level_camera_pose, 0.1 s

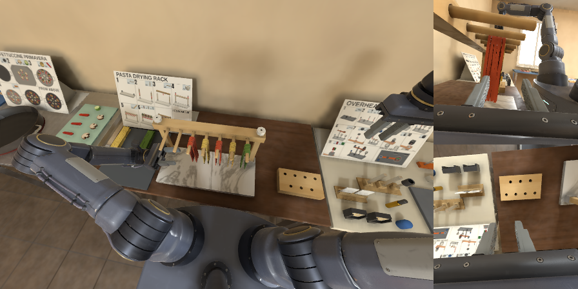R 459 361 275, 0 100 0, -99 0 16, 30. L -173 573 325, 95 -28 -15, -17 -3 -99, 52. Base. Camera 732, 0 83 56, 100 0 0
R615590319500600500401500516030 L457643331595472485483497401052 B500500500

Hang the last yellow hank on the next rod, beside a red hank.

L446640329597485484482487403052
